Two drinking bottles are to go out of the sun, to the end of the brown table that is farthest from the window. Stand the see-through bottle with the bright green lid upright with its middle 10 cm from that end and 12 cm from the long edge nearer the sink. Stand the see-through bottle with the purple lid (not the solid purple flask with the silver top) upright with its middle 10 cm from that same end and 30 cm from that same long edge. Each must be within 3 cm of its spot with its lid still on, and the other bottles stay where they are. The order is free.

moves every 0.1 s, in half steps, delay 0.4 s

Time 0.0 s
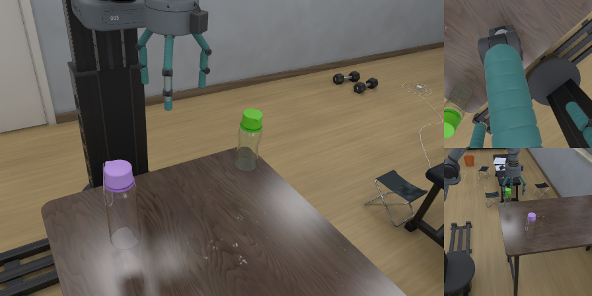C536 R478591422500600500414500450128e456488468

hold
R494502492500506500500
R487506475500514500500
R480512459500522500500
R474516447500526500500
R469518441500530500500
R467518436500532500500
R467518432498532500500
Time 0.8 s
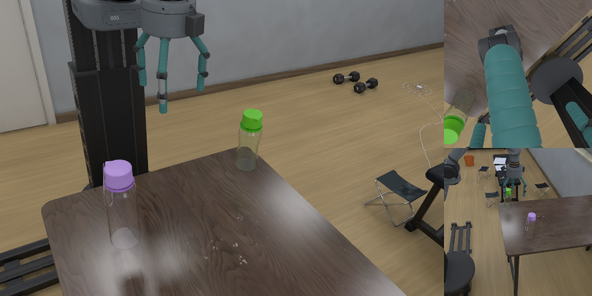C536 R476592419500600500410500456128e455489466

R467518432498532500500
R465518432498532500500
R465518430498532498500
R469518437498530498500
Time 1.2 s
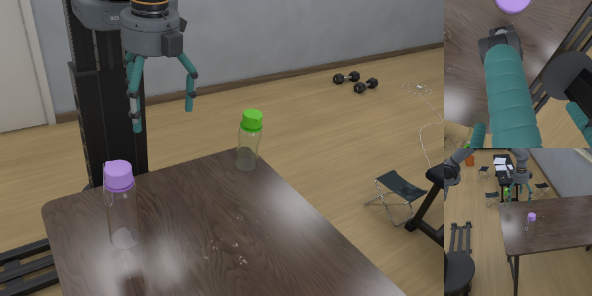C536 R470596405500600501402500478128e453496457

R472516445498530500500
R478512455498526500500
R484508465498522500500
R491506478498516500500
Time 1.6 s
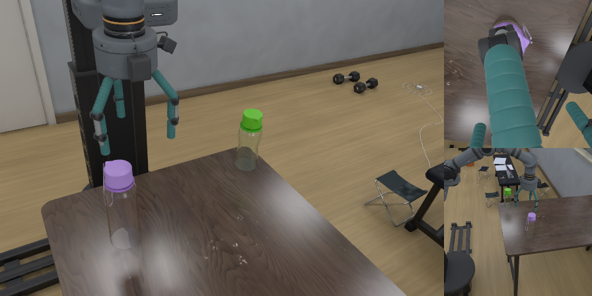C536 R461600389500600501400500506128e448511443

hold
R500500496
hold
hold
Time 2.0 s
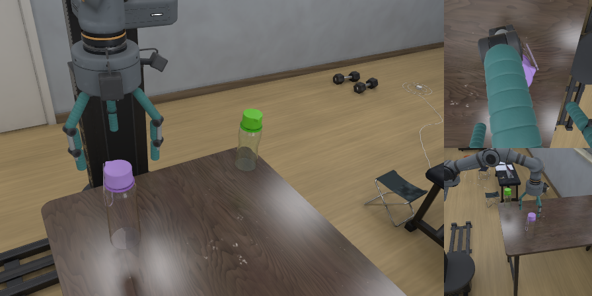C536 R457602381500600501403500523128e446520439

R500502500500500500460
R500518500500500500460
R498538502500500500460
R496554502500500500464
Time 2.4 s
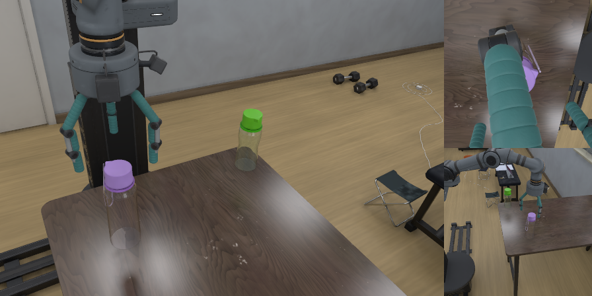C536 R457603381500600500403500524128e445521438

R496564500
R498572500
R500574500
R502566498
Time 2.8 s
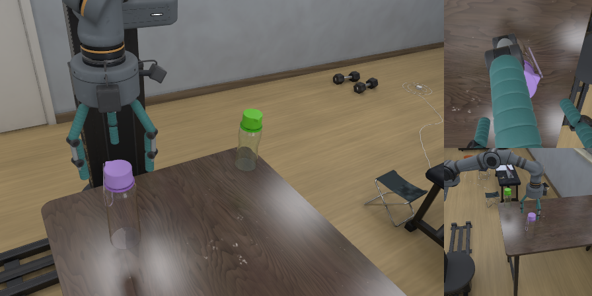C536 R456610381500600500403500524105e445524437

R500554498
R500540500
R500526500
R500514498
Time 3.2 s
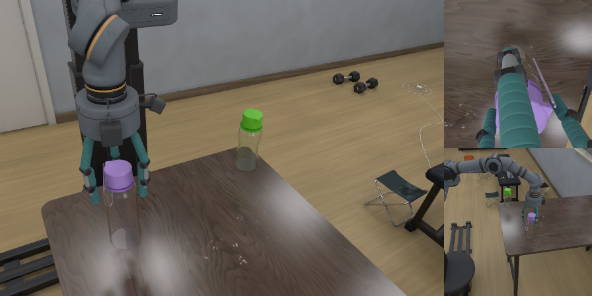C536 R456626381500600501403500524086e446532435

hold
R500500500
R500498500500500500465
R500500500
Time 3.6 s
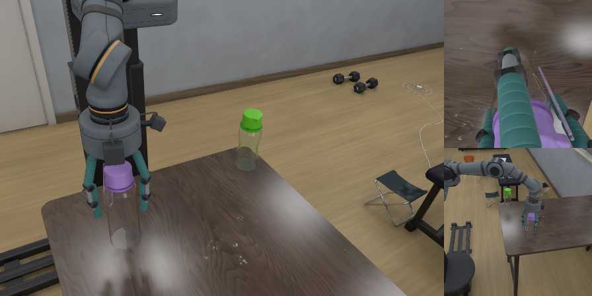C536 R456632381500600500403500524086e446535434

hold
hold
hold
hold
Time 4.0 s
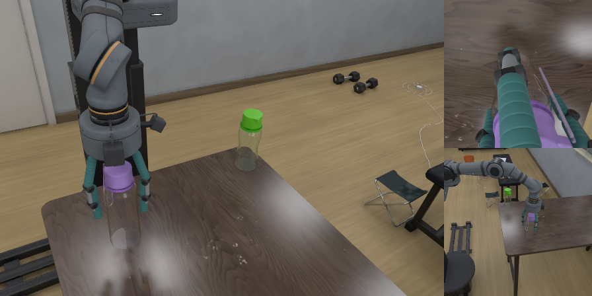C536 R456632381500600500403500524085e446536434

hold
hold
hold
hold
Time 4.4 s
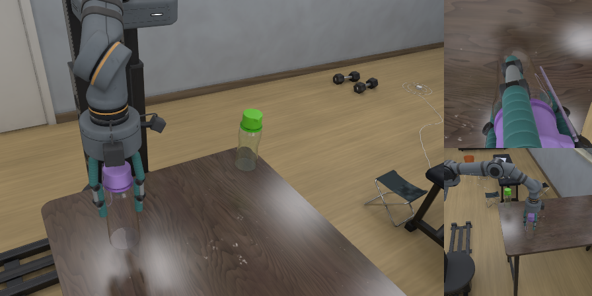C536 R456632381500600500403500524063e446536434

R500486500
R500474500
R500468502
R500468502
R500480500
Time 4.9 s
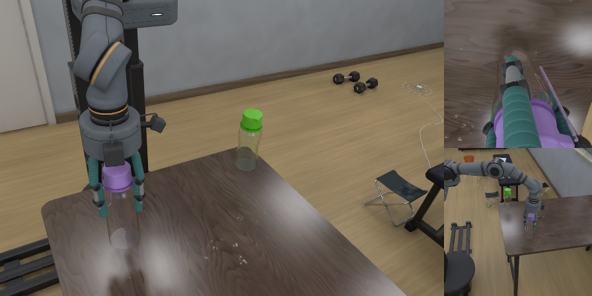C536 R456632381500600500403500524062e446536434

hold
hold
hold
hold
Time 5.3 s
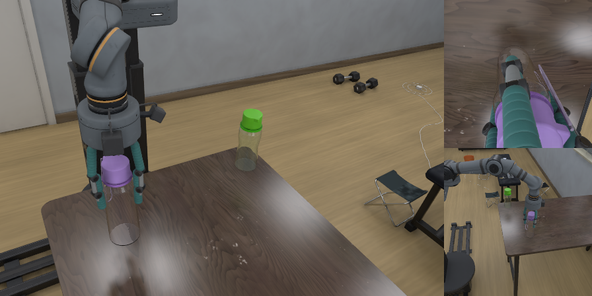C536 R456626381500600500403500524064e446531435

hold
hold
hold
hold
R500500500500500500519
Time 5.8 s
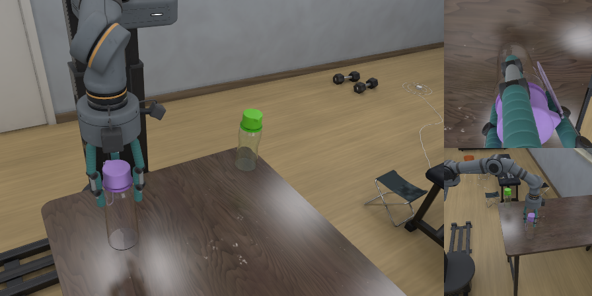C536 R456625381500600500403500524064e446531435

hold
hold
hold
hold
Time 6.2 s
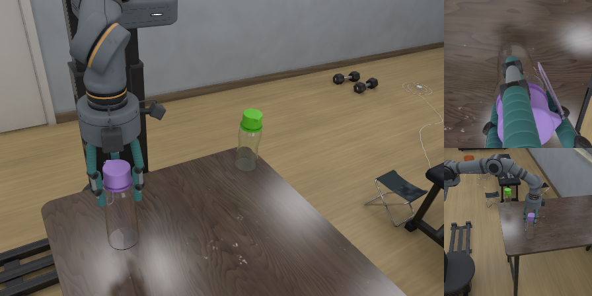C536 R456625381500600500403500524062e446531435

hold
R500508500
R498526500
R498534502
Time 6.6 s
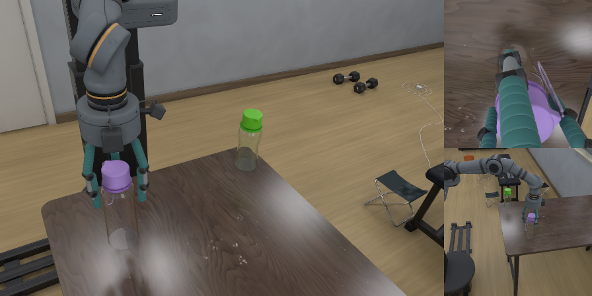C536 R456625381500600500403500524082e446531435

R498530500
R498520500
hold
hold
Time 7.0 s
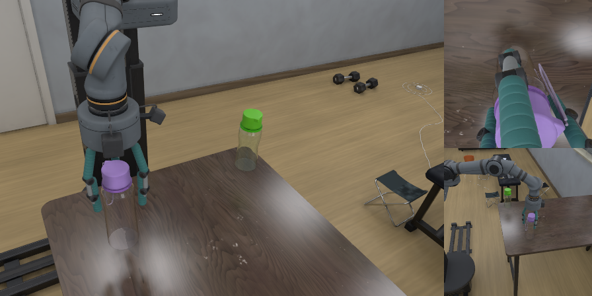C536 R456630381500600500403500524082e446534435

hold
R502500500498500500470
hold
hold
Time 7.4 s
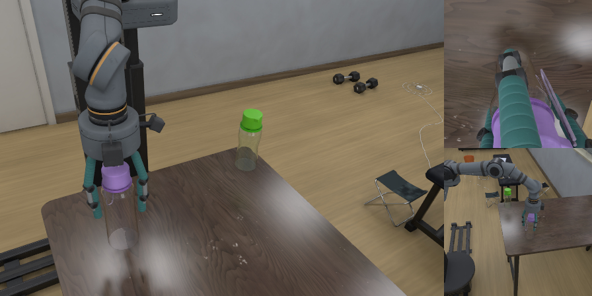C536 R456632381500600500403500524082e446535434

hold
hold
hold
hold
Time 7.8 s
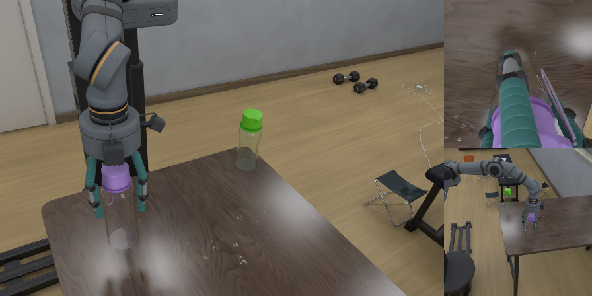C536 R456632381500600499403500524070e446534435

hold
hold
hold
R500488500
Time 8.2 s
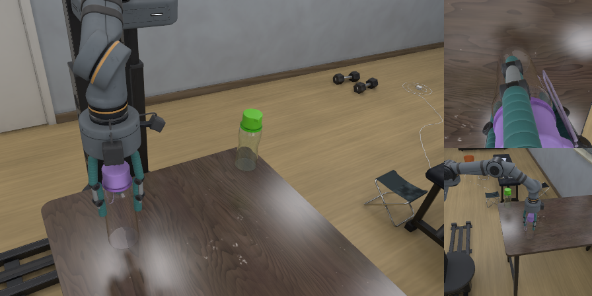C536 R456632381500600499403500524062e446534435

R500474500
R500466500
R498468502
R498482502502500502500
R500494500
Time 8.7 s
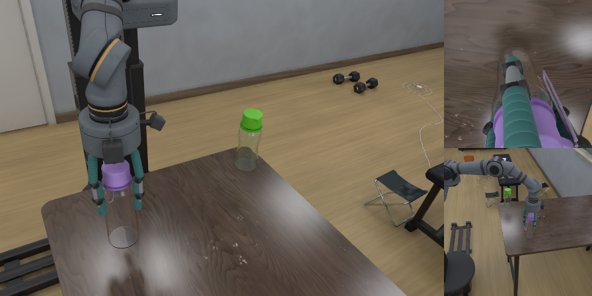C536 R456630381500600499403500524062e446532435

hold
hold
R509500520
R520500541
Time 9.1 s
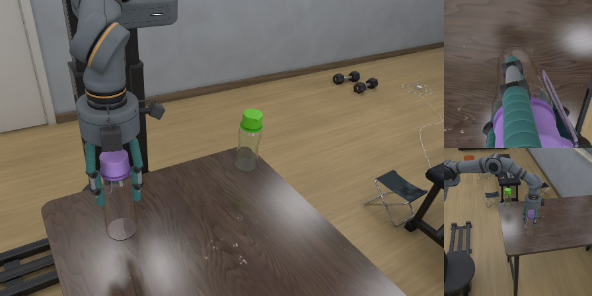C536 R456625381499600500403499524062e446530435

R531498559
R537496572
R540498580
R542500584
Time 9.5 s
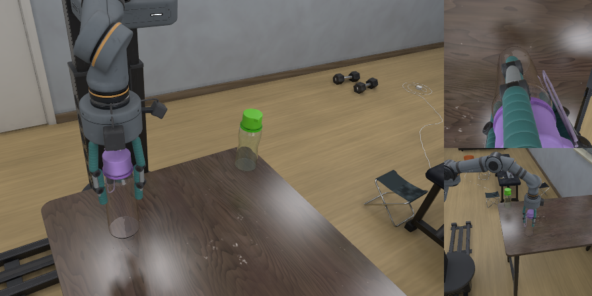C536 R458626385500600500403500524062e448525437

R544500586
R544500586
R540506580
R533512568
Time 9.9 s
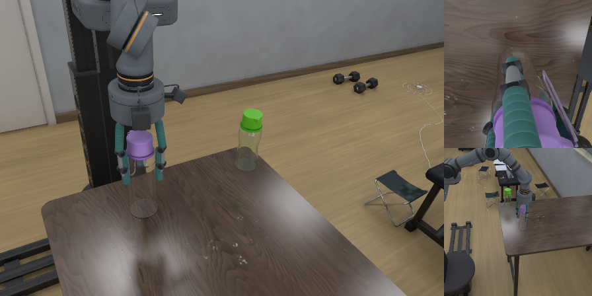C536 R466625400500600499403500524062e454515444

R522524545
R513532525
R504528510
R500518502
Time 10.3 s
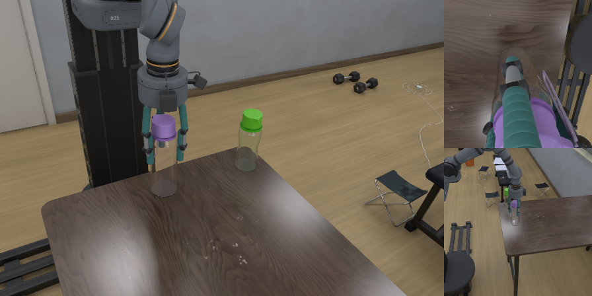C536 R475626418500600499403500524062e462507452

R500508500
hold
hold
R502504498500500500515
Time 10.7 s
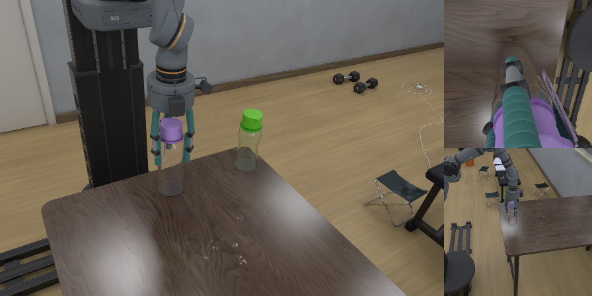C536 R478632423499600500403499524062e467509453

hold
hold
hold
hold
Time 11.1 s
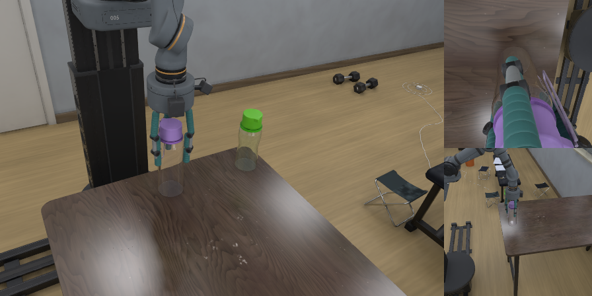C536 R478632423500600500403500524062e467509453

hold
hold
hold
R500478500500500500540
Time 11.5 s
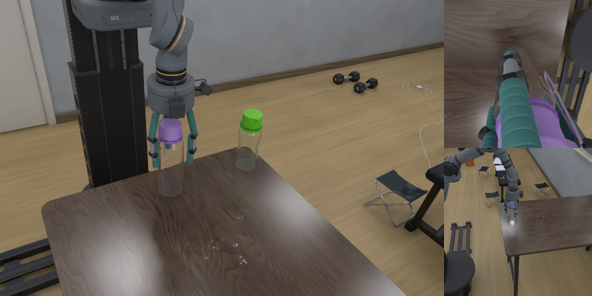C536 R478633422500600500403500524077e467510453

R500452500500500500540
R498432500500500500540
R500420502502500500537
R510414508
R523418517
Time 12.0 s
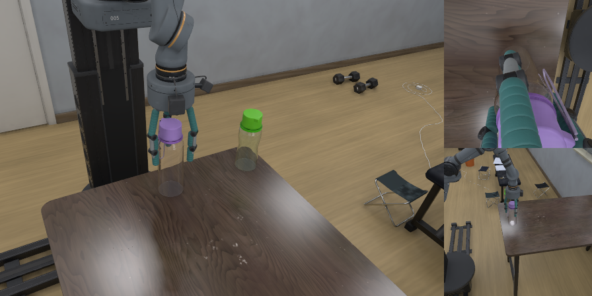C536 R478628422500600499403500524084e466506455

R549440534
R572466549
R582488556
R584500556
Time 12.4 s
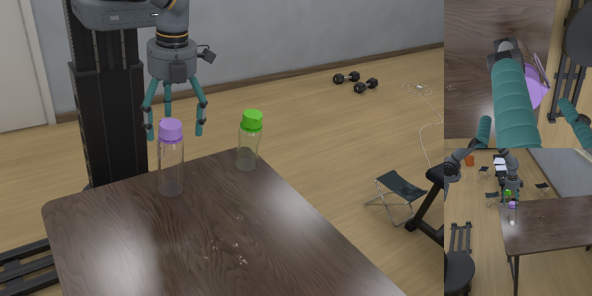C536 R479612423500600500403500524114e463497461

R582504556
R582506556
R581506558
R580504556
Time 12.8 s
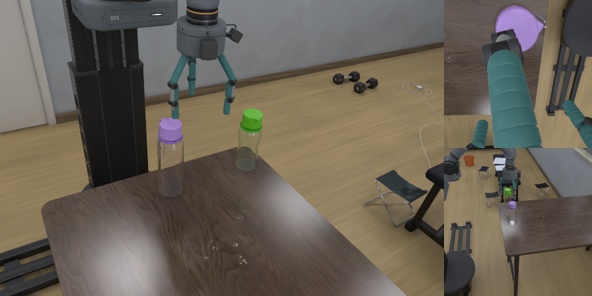C536 R495605434500600500403500524121e470492471

R572502549
R562502545
R549502534
R537502524
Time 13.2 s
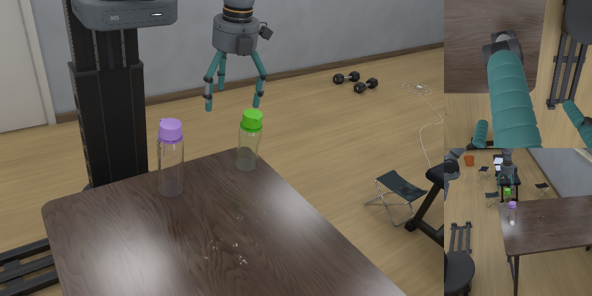C536 R513606447500600500403500524121e482494479

R519502513
hold
hold
hold
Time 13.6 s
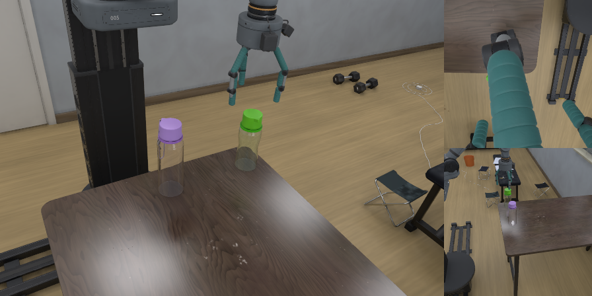C536 R526607456500600500403500524121e492496486

hold
R500518492500500500465
R503538484
R503556480
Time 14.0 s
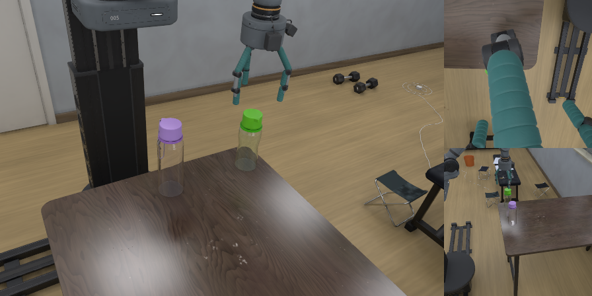C536 R527607456500600500403500524121e492496487

R503568482
R502578490
R500580498
R500572500
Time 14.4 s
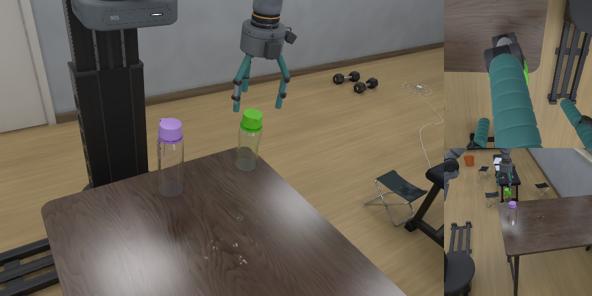C536 R527612454500600500403500524112e494499484

R502560500
R502544502
R500530502
R500514500
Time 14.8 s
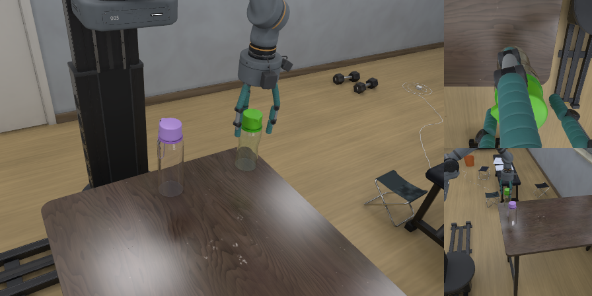C536 R527630452499600501403499524086e499510478

hold
hold
R500500500500500500464
hold
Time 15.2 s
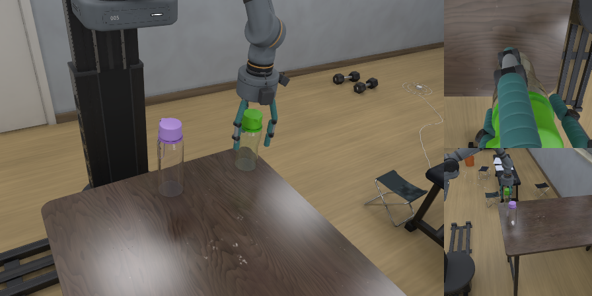C536 R528639453500600501403500524086e502517476

hold
hold
hold
hold
hold
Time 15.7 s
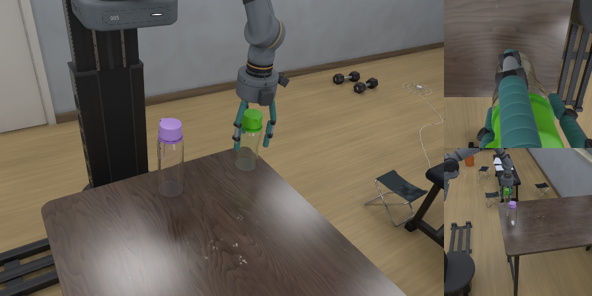C536 R528639453500600500403500524073e502517476

hold
hold
hold
R500486500
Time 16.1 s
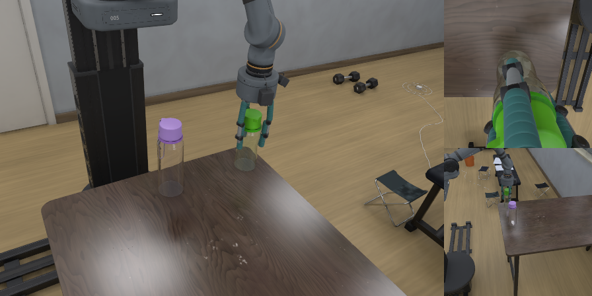C536 R528639453500600500403500524058e502517476

R500474500
R500468500
R498470500
R498482500
R500494500
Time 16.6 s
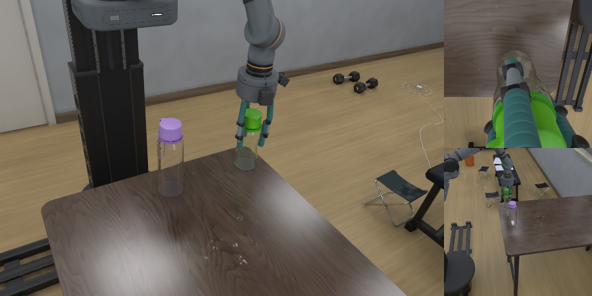C536 R528638452500600500403500524057e502516476

hold
hold
R491500478
R480498453
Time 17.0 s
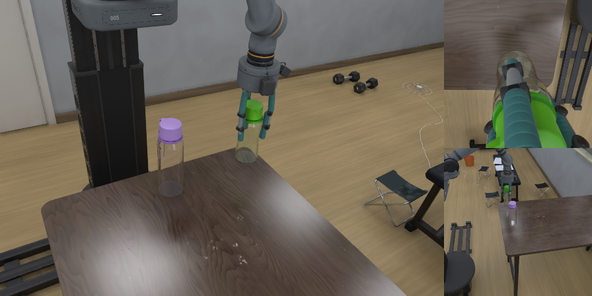C536 R527632452500600500403500524057e500512477

R471500433
R466500418
R460500410
R458498404498500498500
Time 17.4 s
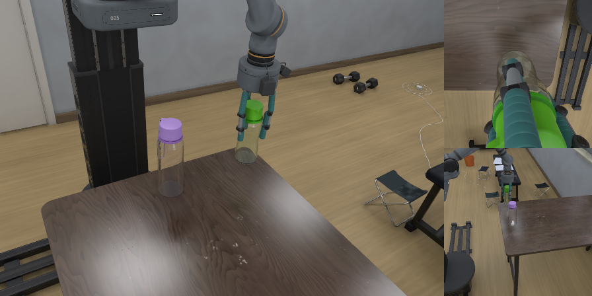C536 R527632451500600500403500524057e499513476

R458500402
R456500400
R456500400
R454500404
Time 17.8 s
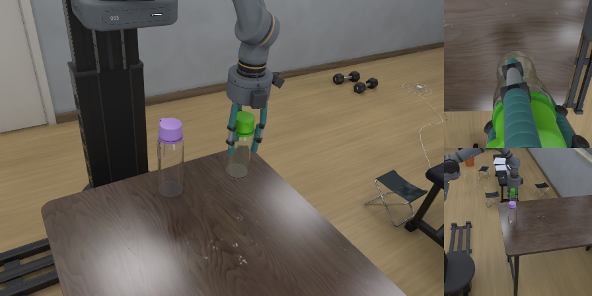C536 R519632434500600501403499524057e492517466

R444500411
R432500419
R419498430
R408498446
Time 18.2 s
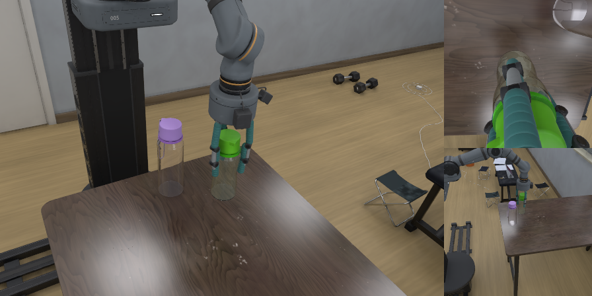C536 R508632409500600501403500524057e480529451

R401500466
R397500483
R394498501
R395498515
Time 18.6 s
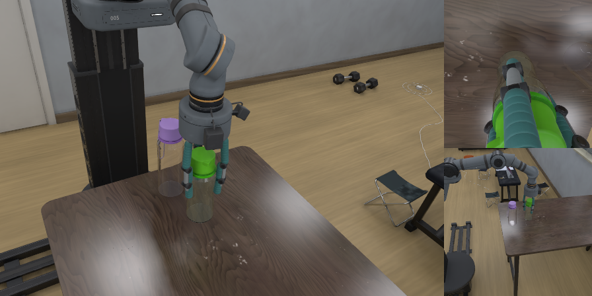C536 R494632394500600501403500524057e471536444

R395498523
R397500525
R405504524
R421510520
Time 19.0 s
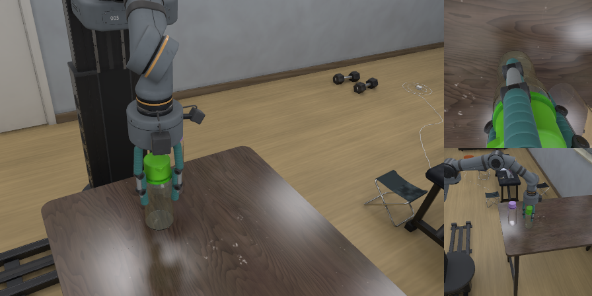C536 R471632390501600500403501524057e457529440

R445522514
R468532507
R486530503
R496520502
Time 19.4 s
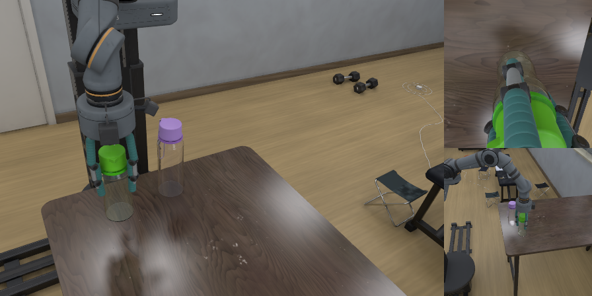C536 R447632395501600499403501524057e442519439

R500508500
hold
hold
R500504500500500500517
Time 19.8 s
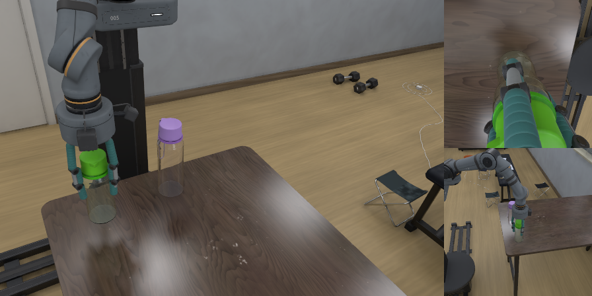C536 R440638397500600500403500524057e439522438

hold
hold
hold
hold
